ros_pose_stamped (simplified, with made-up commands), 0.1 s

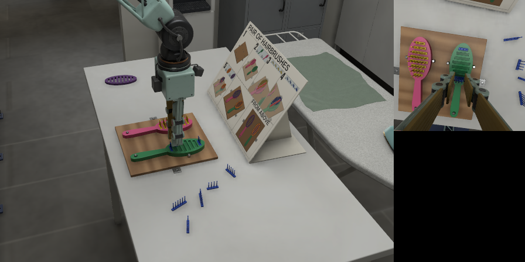R 869 1 952, -1 0 -100, 1 -100 0, 25. Base. Camera 577 -1038 1779, 26 76 -60, 95 -32 1
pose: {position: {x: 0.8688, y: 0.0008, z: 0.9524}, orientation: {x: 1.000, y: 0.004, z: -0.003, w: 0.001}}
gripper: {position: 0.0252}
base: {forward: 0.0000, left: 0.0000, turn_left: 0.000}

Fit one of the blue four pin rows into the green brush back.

pose: {position: {x: 0.8686, y: 0.0007, z: 0.9525}, orientation: {x: 1.000, y: 0.004, z: -0.001, w: 0.000}}
gripper: {position: 0.0000}
